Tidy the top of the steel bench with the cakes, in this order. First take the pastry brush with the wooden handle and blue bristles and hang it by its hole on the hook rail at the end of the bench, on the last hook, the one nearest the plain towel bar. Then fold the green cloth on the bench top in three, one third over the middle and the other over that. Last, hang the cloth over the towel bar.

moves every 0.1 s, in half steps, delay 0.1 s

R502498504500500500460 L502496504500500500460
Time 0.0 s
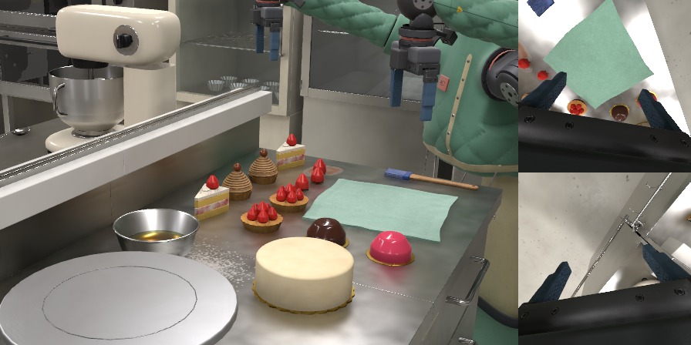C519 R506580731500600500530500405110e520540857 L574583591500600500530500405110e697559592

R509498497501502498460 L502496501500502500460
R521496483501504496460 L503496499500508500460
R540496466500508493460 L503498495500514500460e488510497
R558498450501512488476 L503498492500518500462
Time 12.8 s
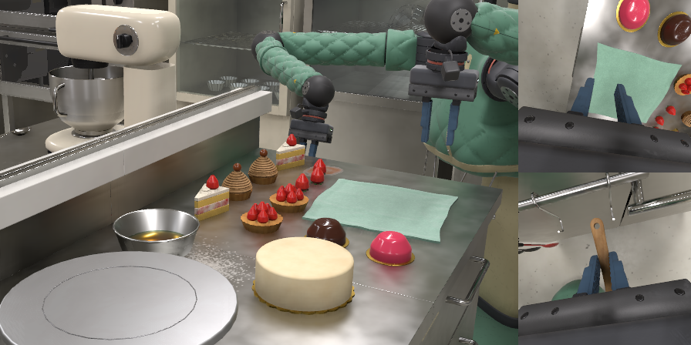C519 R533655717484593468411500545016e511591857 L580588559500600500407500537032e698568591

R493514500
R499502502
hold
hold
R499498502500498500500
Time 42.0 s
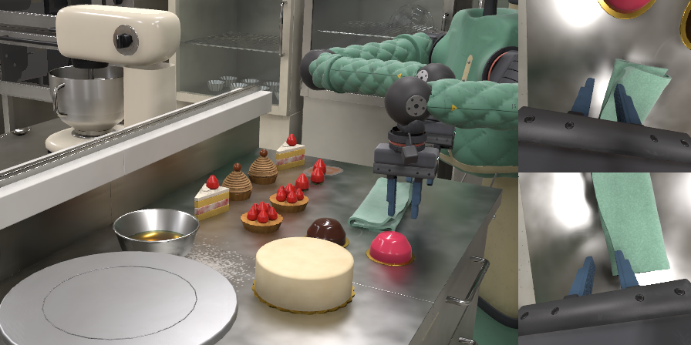C519 R586624609484589458408501538032e545588747 L570626565503600499407504536032e693576589

R491472506500538476500 L526432494
R488474507504544466500e513514485 L522418493
R487482505506546458500 L521416490e494482501
R487490505510546453500 L523416480e494476501
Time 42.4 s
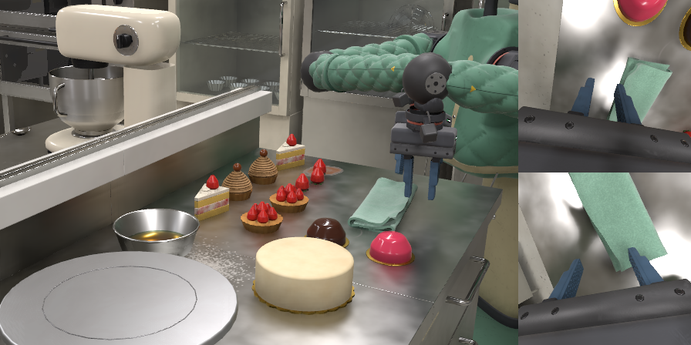C519 R584620609491592463423517561070e545590747 L576613562503600499407503536032e697577589

R489496505513546453500 L522412471e487472501
R488500504514546454500 L522418467
R488496504516546455500 L520422470
R487498505520548460500 L516440480
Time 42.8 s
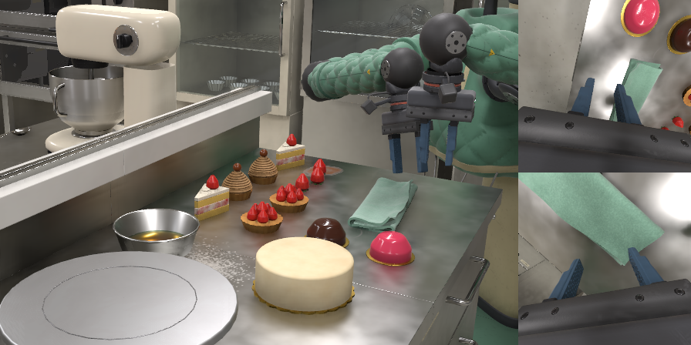C519 R581619610513595471459532585070e547597746 L581595556503600499407503536032e697572590

R486502507525552464500e516498484 L511456488
R487502505526550469500e510466485 L506480494
R484500506527548470500e511462488 L503490499
R488498504525544474500e515472486
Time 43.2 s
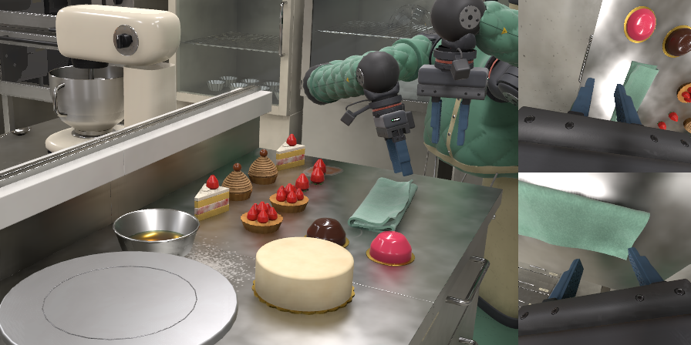C519 R578620610530593479503521598070e548597745 L583586552503600499407503536032e696571590

R491498503520536477500e515482486
R493498503514526483500e516496484
R495496504509516490500
R499498504505508496500
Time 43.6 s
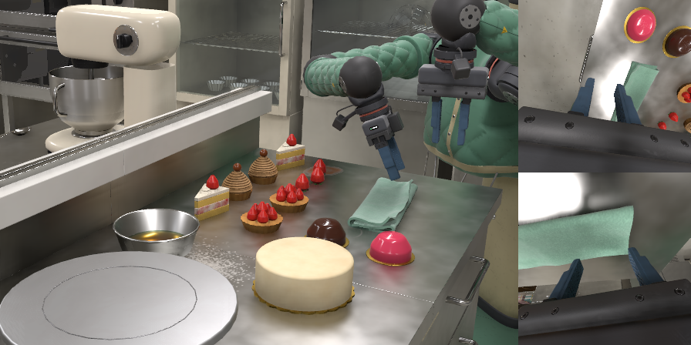C519 R575620611541590484532503595070e547592745 L583586552503600499407503536032e696570590

hold
hold
R502506504498500499500e512502486
R502518504e512512486
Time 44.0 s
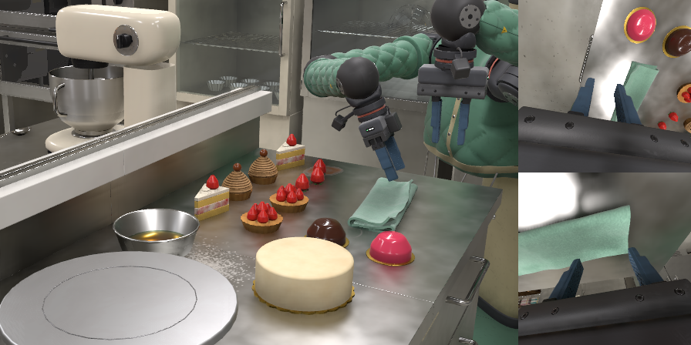C519 R575620611542589484535500594070e547592745 L583586552503600499407503536032e696570590

R499522504
R501522503
R502518501
R503516502
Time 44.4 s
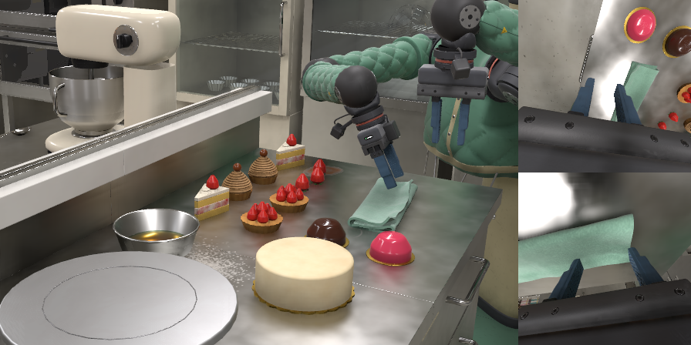C519 R575625611543589484536500593070e547594746 L583586552503600499407503536032e696570590

R502514504
R502512504
R501506503
hold
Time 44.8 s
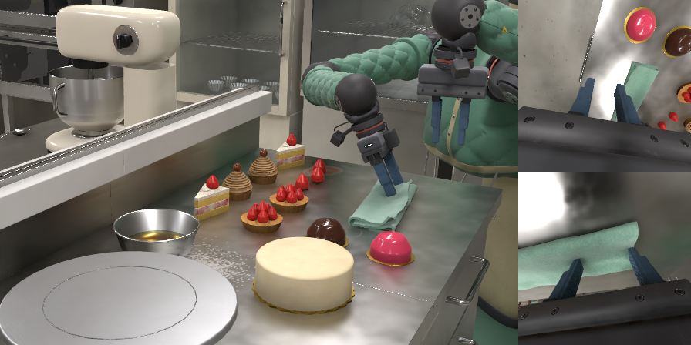C519 R575629611543589484536500593070e547597746 L583586552503600499407503536032e696570590

hold
hold
R502500504500500500494
hold
hold
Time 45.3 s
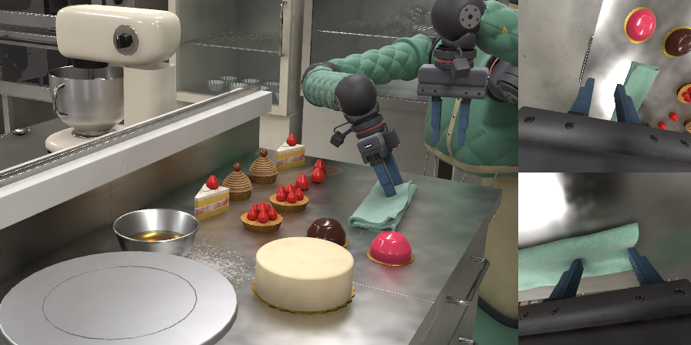C519 R575629611543589483535500594070e547597746 L583586552503600499407503536032e696570590

R503500502500500500494
hold
R502500504502500501494
hold
